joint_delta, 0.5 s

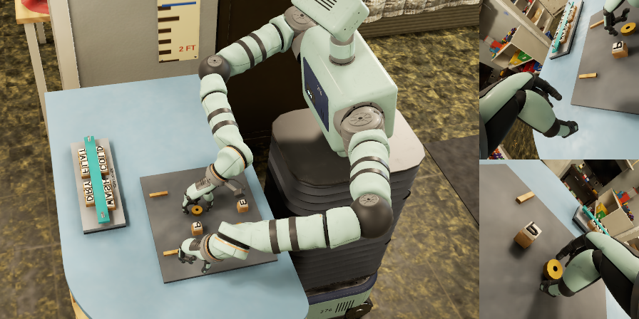R joints 98 5 -84 77 79 -102 134, 493 157 23, 0 0 -100, 100 -6 0, 27, tips 13 12 104, 13 67 105, 5 37 62. L joints 86 92 -86 92 137 -48 -25, 555 379 105, 0 0 -100, -74 67 0, 27, tips 12 -12 104, 13 -67 105, 5 -36 62. Torso joints 181. Base. Camera 764 1157 1308, -25 -65 -72, -96 28 8

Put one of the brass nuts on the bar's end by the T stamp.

R500500501499500501498490t500507500i499492500m500499500 Lt500500500i500500500m500500500 B500500500
